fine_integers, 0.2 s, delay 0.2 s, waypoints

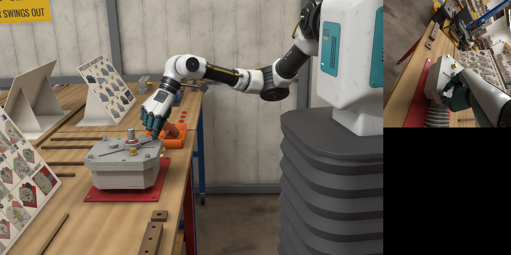R 458 -355 1019, 25 -15 -96, 49 87 -1, 0, tips 15 36 124, 19 59 126, 6 44 71, -10 40 63, -21 40 56. Base. Camera 445 833 1442, -8 -94 -32, -99 10 -4
45844,-35514,101936,7266,27600,-1216,0,1452,3637,12382,1863,5876,12601,587,4374,7055,-976,4036,6252,-2087,3979,5638,0,0,0

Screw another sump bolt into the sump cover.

45764,-35464,101952,19508,23030,-1591,0,1819,5225,11785,1948,4002,11870,611,4375,6652,-976,4036,5952,-2087,3979,5438,-34,21,-5
